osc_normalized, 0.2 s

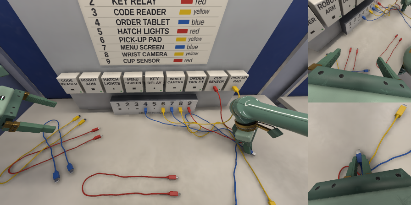R 364 -419 17, -37 -34 -87, -67 74 0, 14. L 425 316 215, 29 -57 -77, -89 -45 0, 110. Base. Head -3 44. Camera 170 -4 503, 72 -4 -70, -5 -100 0

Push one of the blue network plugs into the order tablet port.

[-0.026, 0.002, 0.032, 0.002, -0.002, -0.044, 1.00, 0.000, 0.000, 0.000, 0.000, 0.000, 0.000, -1.00, 0.000, 0.000, 0.000, 0.000, 0.000]
